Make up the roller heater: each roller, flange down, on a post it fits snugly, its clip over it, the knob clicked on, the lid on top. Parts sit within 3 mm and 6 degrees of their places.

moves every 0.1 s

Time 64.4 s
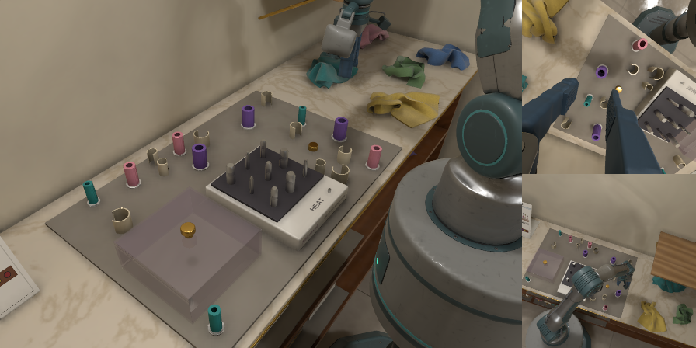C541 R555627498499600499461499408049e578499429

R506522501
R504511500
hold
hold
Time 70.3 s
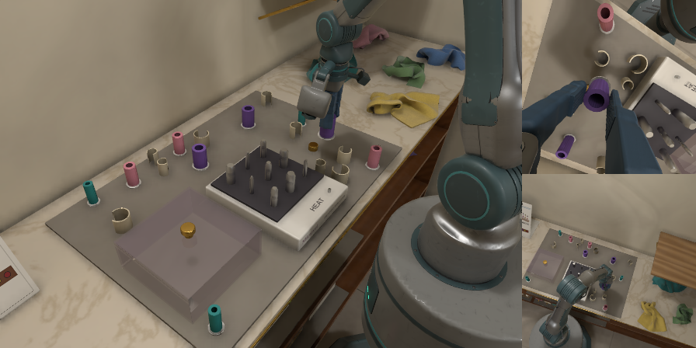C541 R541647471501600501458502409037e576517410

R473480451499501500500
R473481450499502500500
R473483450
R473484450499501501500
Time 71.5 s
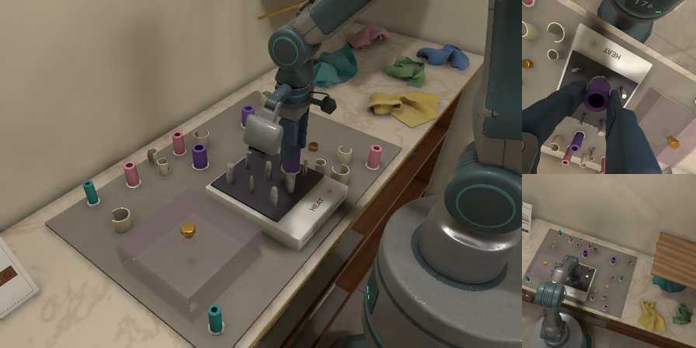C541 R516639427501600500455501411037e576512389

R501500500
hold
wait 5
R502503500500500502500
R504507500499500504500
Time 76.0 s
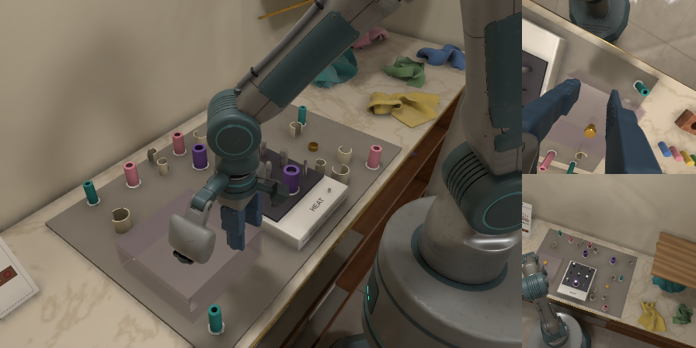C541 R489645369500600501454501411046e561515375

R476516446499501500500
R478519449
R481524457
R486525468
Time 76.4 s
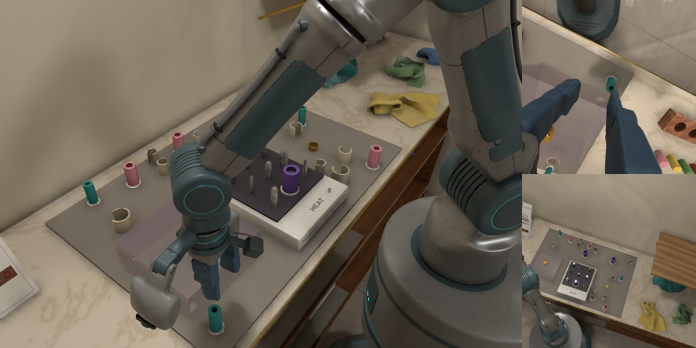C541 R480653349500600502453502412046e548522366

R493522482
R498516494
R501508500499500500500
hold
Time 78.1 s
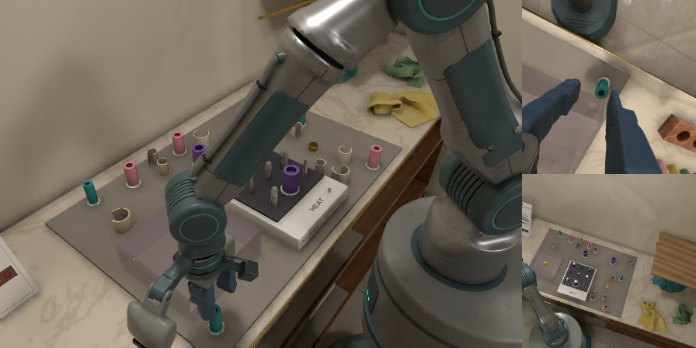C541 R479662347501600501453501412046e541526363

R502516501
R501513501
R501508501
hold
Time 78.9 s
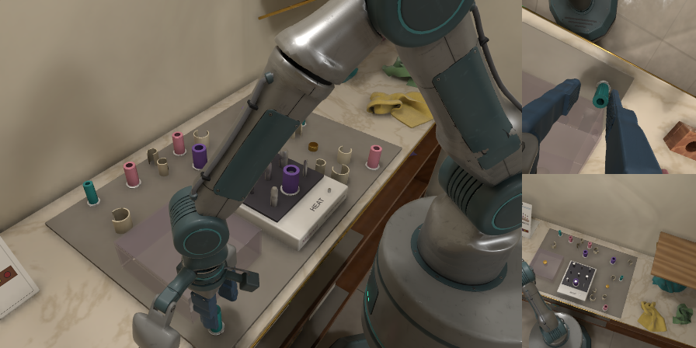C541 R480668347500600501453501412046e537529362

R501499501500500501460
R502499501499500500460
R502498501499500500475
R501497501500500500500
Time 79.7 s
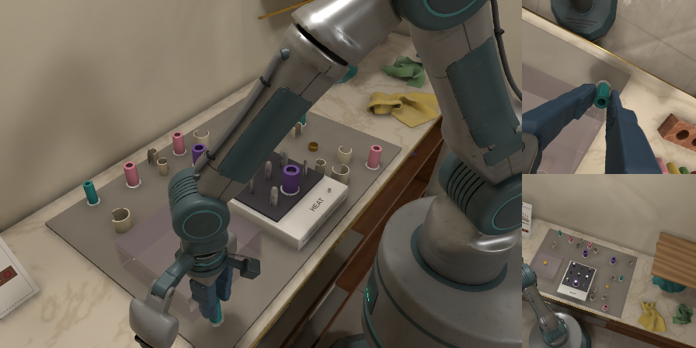C541 R480658348500600500453500412022e543525364

R504452517
R506456529
R508464542
R510471548
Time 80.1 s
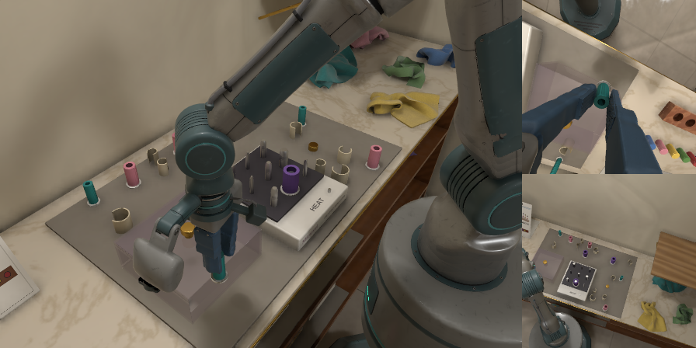C541 R482641360500600500453499412022e555518370

R510477552
R511481554
R511484556501499499500
R511486556
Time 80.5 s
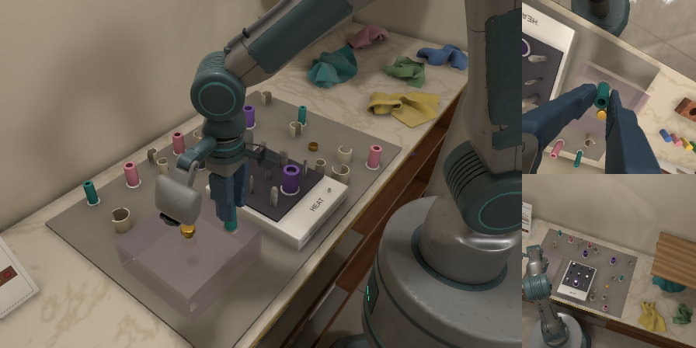C541 R486634382500600499454499411022e563514378

R511489556
R511491557
R511494557
R511497557501500500500
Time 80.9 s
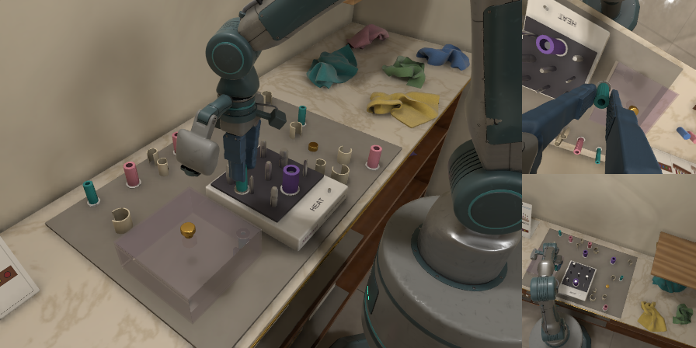C541 R490631405500600499454499411022e567514384

R510502556
R509506553
R508514542
R506519529
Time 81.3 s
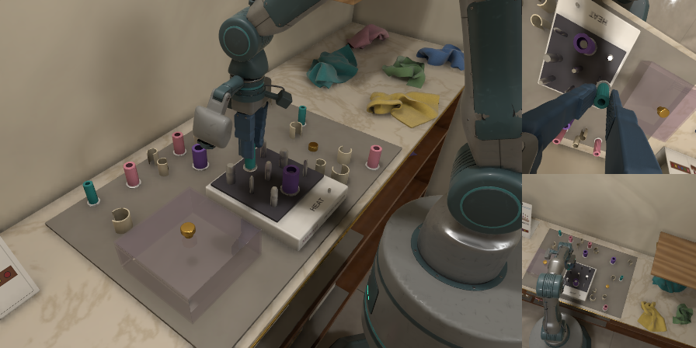C541 R494635424500600499454499411022e565515391

R504518514
R501513504
R501507500
hold
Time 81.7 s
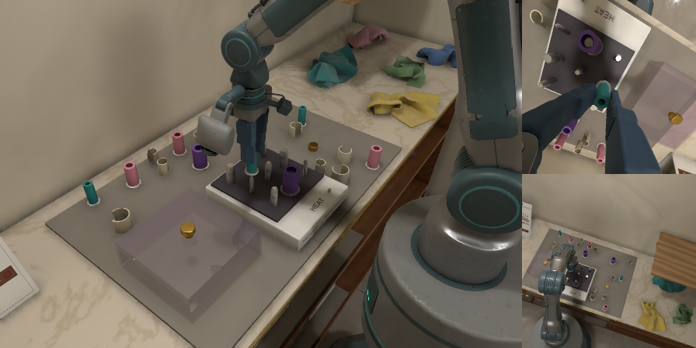C541 R494640426500600500454500411022e562516394

hold
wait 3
R500499498
hold
hold
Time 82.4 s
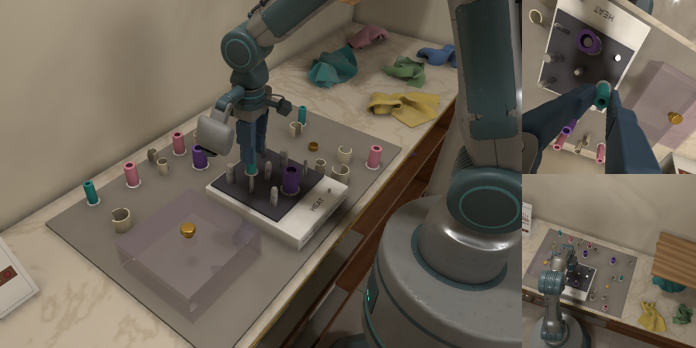C541 R494640426500600500454500411022e562516393

hold
R503503498500500502500
R504507498500500504500
R503513498
R502519499
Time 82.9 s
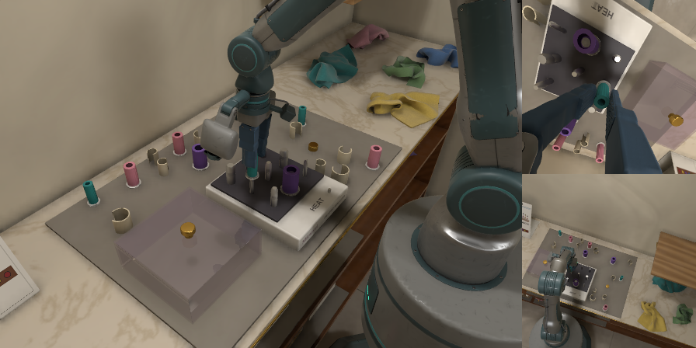C541 R495643426496600500454498411022e562516394

R500526499
R501529499
R502523499
R502515499
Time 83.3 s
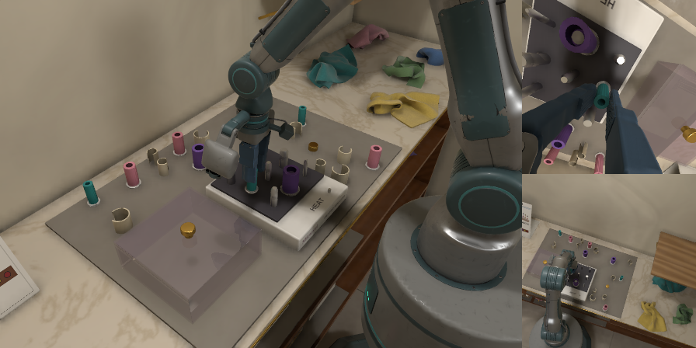C541 R495654426497600500454499411022e556519397

hold
R502502498
hold
hold
R501499499500500500500
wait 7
R501499499500500500515
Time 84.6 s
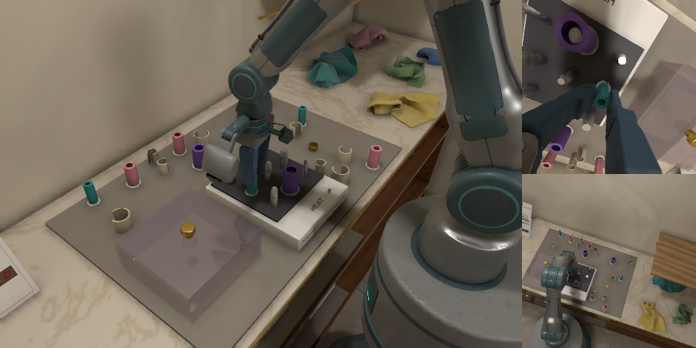C541 R495655426497600500454499411022e555520397

R501499498500500500512
R502500498
hold
R501497499
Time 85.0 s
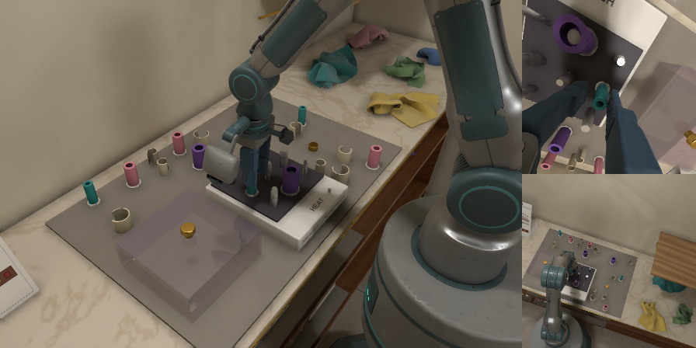C541 R495656425497600500454499411034e555520397

R499489499
R496479498
R483472499501500501500
R469470500501500502500
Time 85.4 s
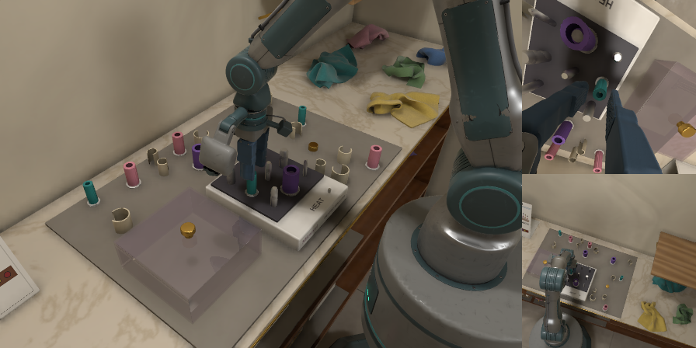C541 R492649425496600501454499411034e557518395

R455476500501500502500
R447483501501500502500
R442490501501500503500
R442494501502500503500
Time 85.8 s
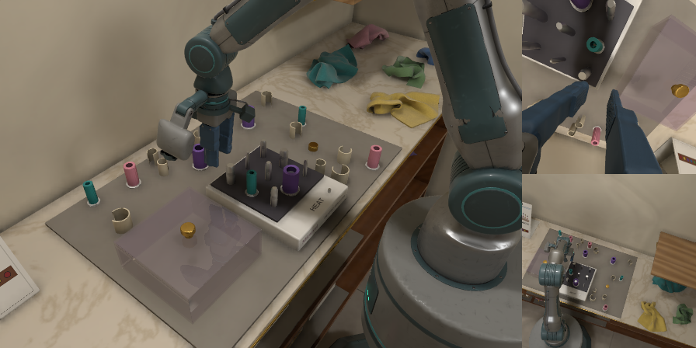C541 R471641426494600502454499411034e549523396

R442497501502500504500
R442499501502500504500
R442501501502500504500
R442503501502500504500
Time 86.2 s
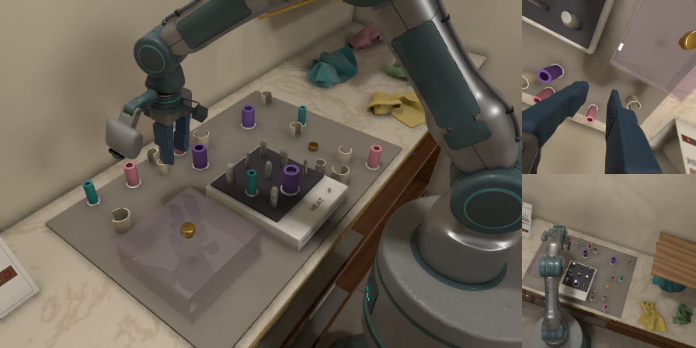C541 R447641427490599505454500411034e534532397

R442505501502500504500
R442507501502500504500
R443509502502501504500
R443511502
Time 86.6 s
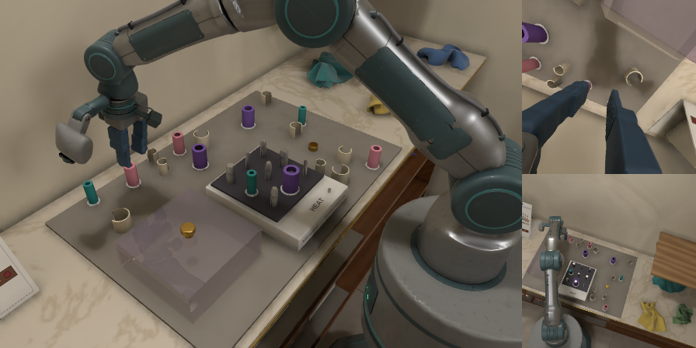C541 R423644428487599507453500411034e519548399

R444514502501500504500
R447518501502500504500
R456521501
R467523501501500503500
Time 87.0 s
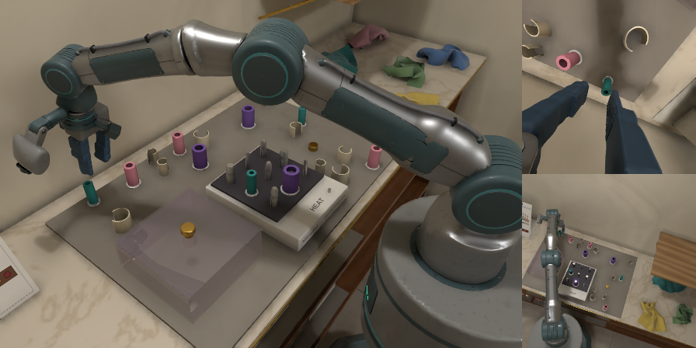C541 R402652428484598509453501412034e504572400

R482520501
R494514501
R501506500
hold
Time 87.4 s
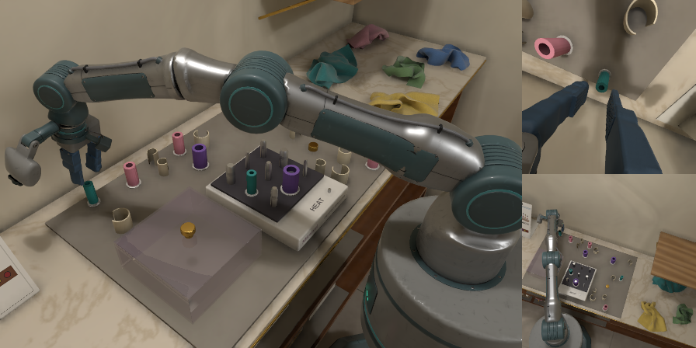C541 R397658428482598510453500412034e501582400

R502499500
hold
R502501500
R503506500
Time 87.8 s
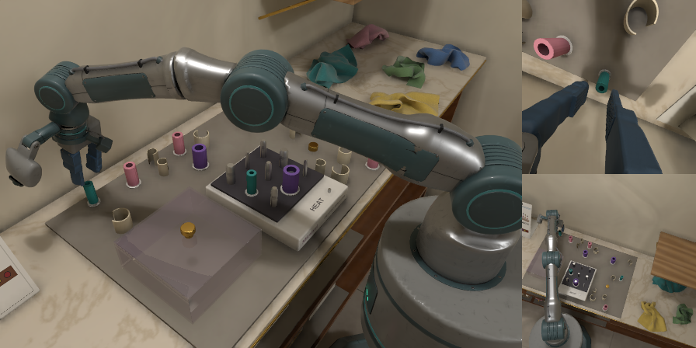C541 R397659428482598510453500412034e501582400

R503513500
R503519500
R503521501
R503516501
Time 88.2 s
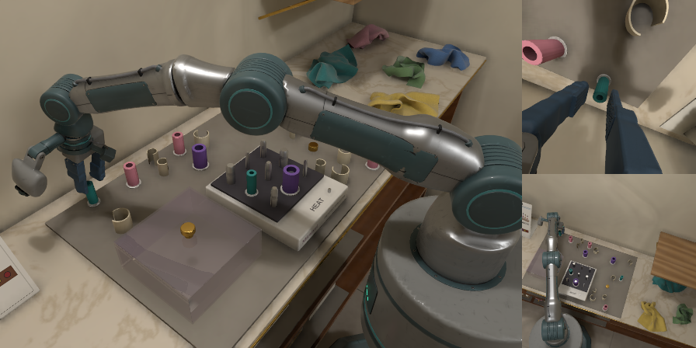C541 R397666429482598510453500412034e500584401

R503509501
R502504500
hold
hold
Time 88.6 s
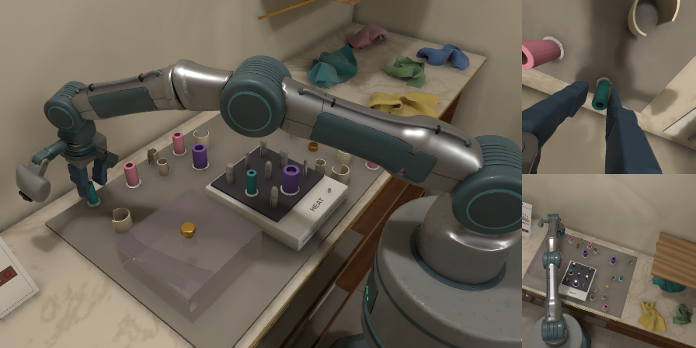C541 R397669429482598510453500412034e500585401

R502498499
R502498499500500500466
R502498500
hold
hold
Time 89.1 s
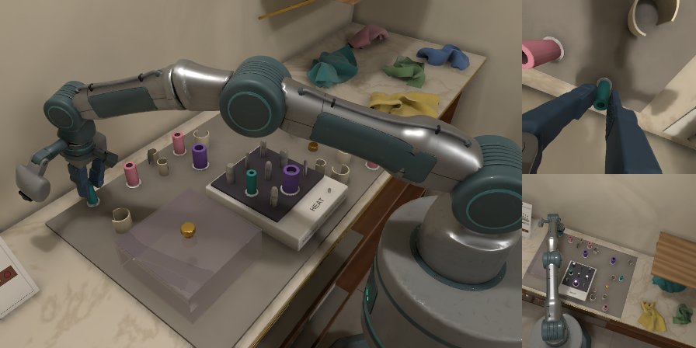C541 R397669429482598510453500412021e500585401

hold
hold
R503497500
R506490501
R511481502
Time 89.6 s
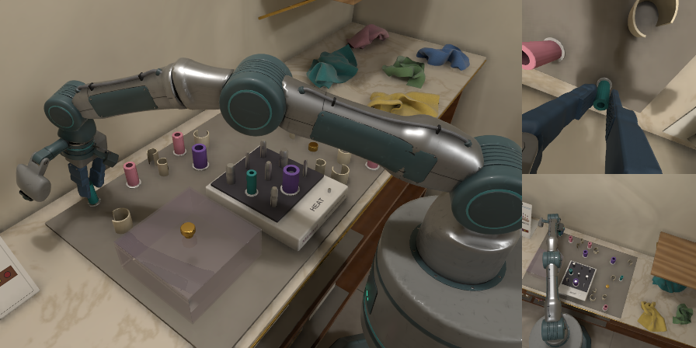C541 R398668429482598510453500412021e500583401

R525471505
R540468508
R550469510
R553474511
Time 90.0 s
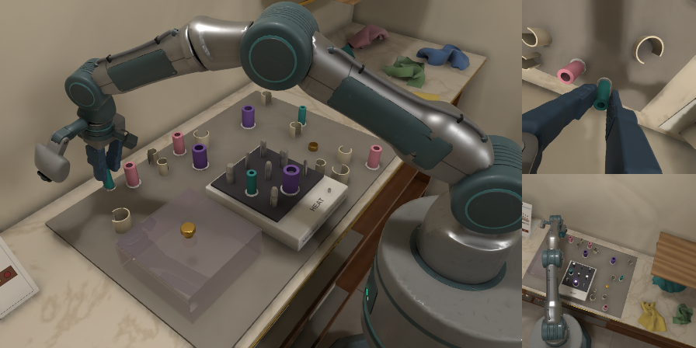C541 R412656432481598510453500412021e511560401

R554477511500499499500
R554479511
R555480512
R555481512
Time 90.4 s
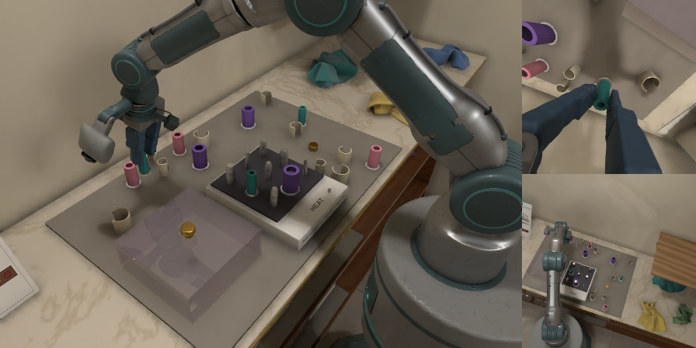C541 R433648436481598510454500411021e526541402

R555482512499500499500
R555483511
R555484512
R556485512
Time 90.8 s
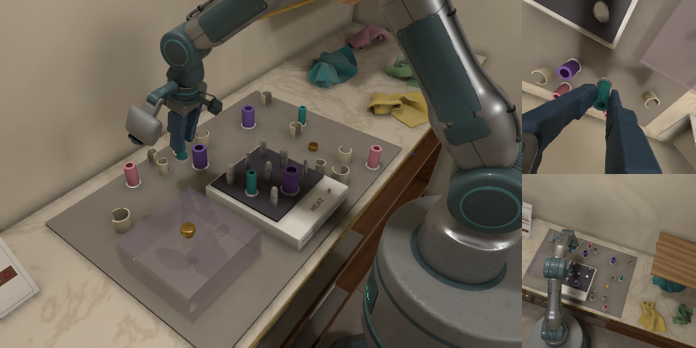C541 R456641441480598509454499411021e542528402

R556486512
R556488512
R555490512
R551493511
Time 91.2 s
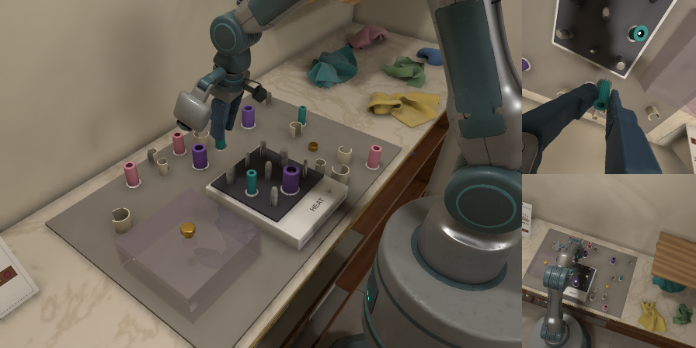C541 R478637446480598509454499411021e558519400

R541498508500499499500
R529503506
R516509503
R506510501
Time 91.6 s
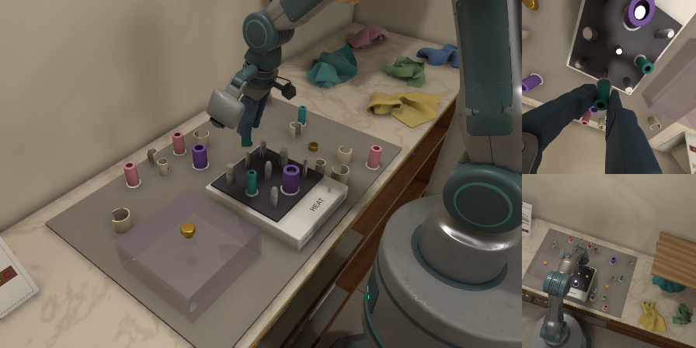C541 R491638448481598508455499411021e565516399

hold
R500501499
hold
hold
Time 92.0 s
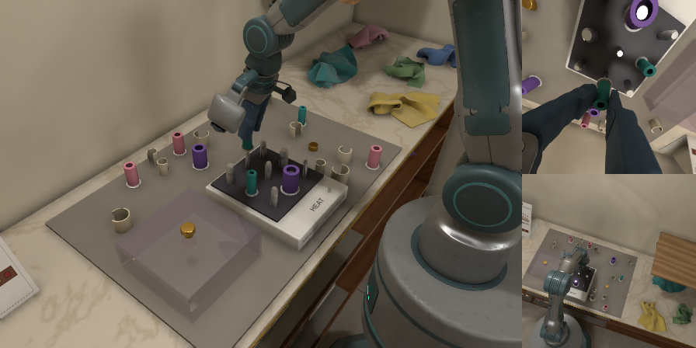C541 R491640448481598509455499411021e564517400

R502503499500500502500
R503508499500500503500
R503514500
R502519499
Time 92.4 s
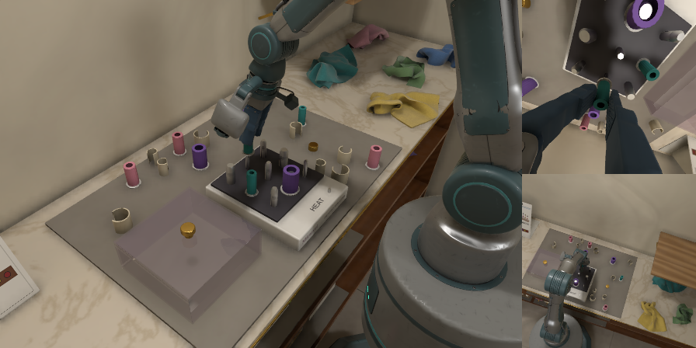C541 R492644449479597508455498411021e564517401

R501526499
R501528499
R502523499
R502514499
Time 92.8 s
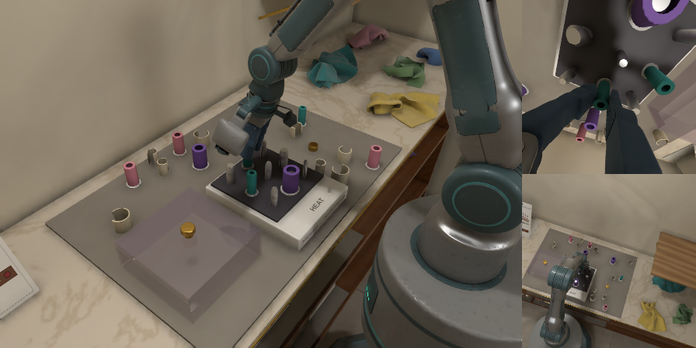C541 R492655449478597509455498411021e558521405

R502506499
hold
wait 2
R501499499
hold
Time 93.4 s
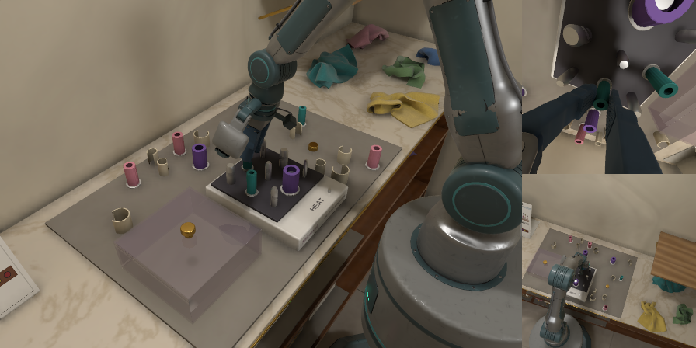C541 R492656449479597509455498411021e557521406

hold
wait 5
R501499499500500500514
R501499499500500500510
R502499498
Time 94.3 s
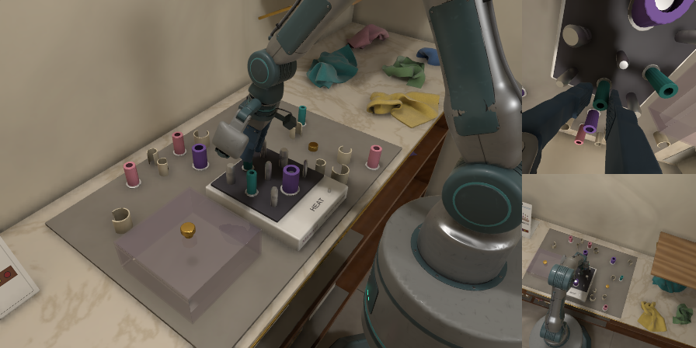C541 R492656448479597508455498411034e557521406

hold
R501497499
R500488499
R496478498500501500500
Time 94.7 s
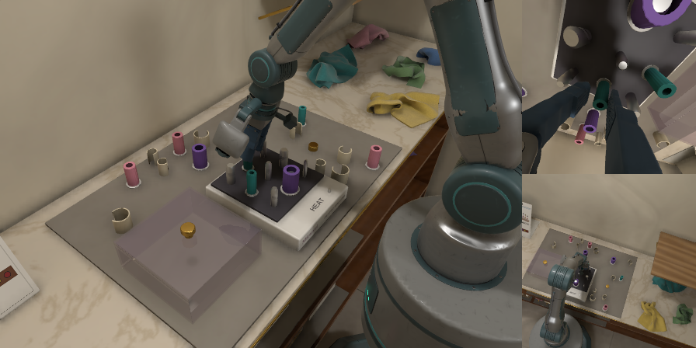C541 R492655448479597508455498411031e558521405

R483469497500501499500
R468468497499501497500
R454475497498502496500
R446484497498502495500
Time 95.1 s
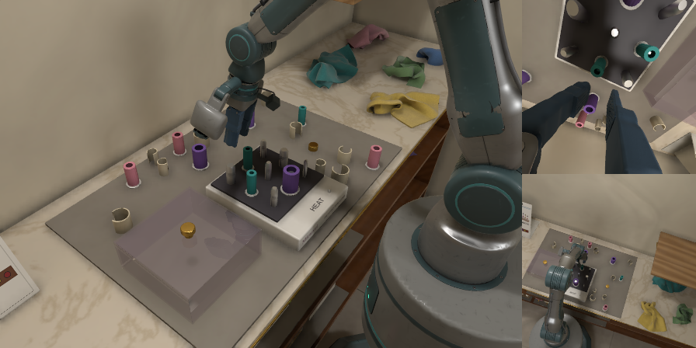C541 R480643448482598508453498412031e555521403

R442492497498502495500
R441496497498502496500
R442500497498502496500
R442502497498503496500
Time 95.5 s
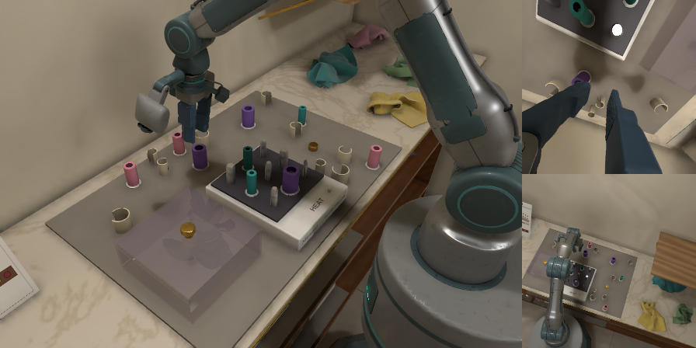C541 R456641447490599505450499413031e538532406

R442505496498503496500
R442507497498502496500
R443510497498501497500
R446512498498502497500
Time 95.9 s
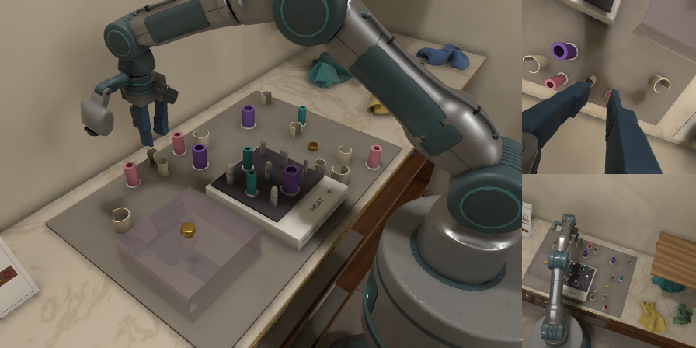C541 R432645446497600502447500415031e519553410

R454515498
R465516498499501499500
R480515498
R493513499
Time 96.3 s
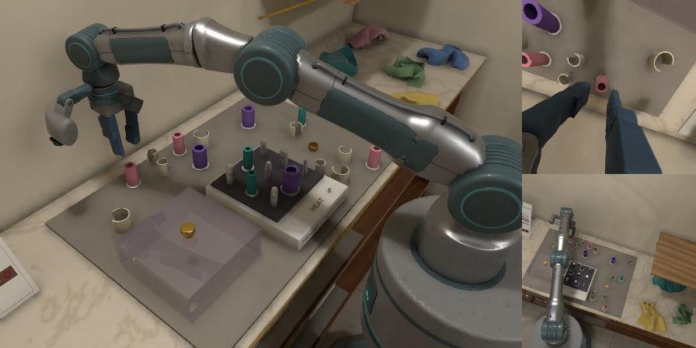C541 R417651445501600500446500416031e506578412

R500506500500500501500
R502502500
hold
hold
